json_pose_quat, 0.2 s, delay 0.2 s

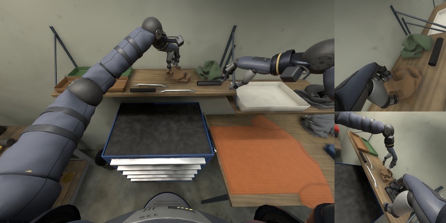R 507 -241 1391, 26 23 -94, 72 61 34, 26, tips 15 26 124, 21 67 126, 4 67 125, -13 68 122, -27 70 109. L 703 -31 1363, 11 -7 -99, -83 55 -13, 44, tips 15 -17 125, 21 -76 126, 4 -76 125, -13 -76 122, -28 -78 109. Base. Head 0 49. Camera 129 -1 1647, 66 0 -75, 0 -100 0
{"right": {"position": [0.507, -0.241, 1.391], "rotation": [0.072, 0.414, 0.893, 0.160], "gripper": 0.026, "thumb": [0.015, 0.026, 0.124], "index": [0.021, 0.067, 0.126], "middle": [0.004, 0.067, 0.125], "ring": [-0.013, 0.068, 0.122], "little": [-0.027, 0.070, 0.109]}, "left": {"position": [0.703, -0.031, 1.363], "rotation": [0.032, -0.473, 0.878, -0.059], "gripper": 0.044, "thumb": [0.015, -0.017, 0.125], "index": [0.021, -0.076, 0.126], "middle": [0.004, -0.076, 0.125], "ring": [-0.013, -0.076, 0.122], "little": [-0.028, -0.078, 0.109]}, "base": [0.000, 0.000, 0.000], "head": [0.001, 0.849]}

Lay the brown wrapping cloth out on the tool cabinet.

{"right": {"index": [0.021, 0.067, 0.125], "middle": [0.004, 0.067, 0.124]}, "left": {"position": [0.710, -0.037, 1.362], "rotation": [0.029, -0.415, 0.907, -0.066], "gripper": 0.043, "index": [0.021, -0.076, 0.125], "middle": [0.004, -0.075, 0.125], "little": [-0.027, -0.079, 0.109]}}
